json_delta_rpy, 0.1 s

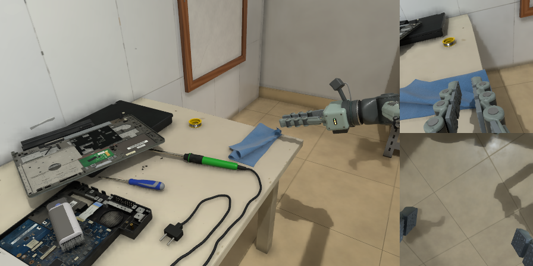R 548 90 189, 0 0 -100, 0 100 0, 116. L 526 553 67, 64 68 -35, 73 -69 0, 17. Camera -154 906 465, 85 -12 -50, -17 -98 -5

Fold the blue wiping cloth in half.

{"left": {"position": {"x": 1.5, "y": 12.1, "z": 7.4}, "rotation": {"roll": -2.4, "pitch": 2.5, "yaw": -0.1}, "grip": 0.47}}
